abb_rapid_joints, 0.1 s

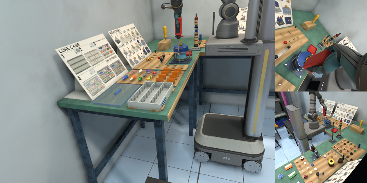R joints -11 9 29 110 -31 91 138, 350 119 1059, -3 -1 -100, 0 -100 1, 36, tips 11 13 104, 17 61 105, 5 62 106. Torso joints 586. Base. Camera 59 1432 1223, 40 -82 -42, -91 -39 -11
MoveAbsJ [-11.3,9.4,29.2,109.5,-30.7,90.5,138.3], vmax, fine, tool0;
g_MoveTo 35.8;
Set_thumb [10.7,13.1,104.3];
Set_index [16.6,60.7,105.1];
Set_middle [4.7,62.4,105.6];
Set_torso [586.4];
Set_base [0.0,0.0,0.0];

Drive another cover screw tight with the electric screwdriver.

MoveAbsJ [-11.4,9.5,29.2,109.9,-30.6,90.1,138.5], vmax, fine, tool0;
g_MoveTo 20.6;
Set_thumb [15.4,50.9,90.4];
Set_index [17.1,35.7,96.2];
Set_middle [4.5,48.8,101.3];
Set_base [0.1,0.0,0.0];
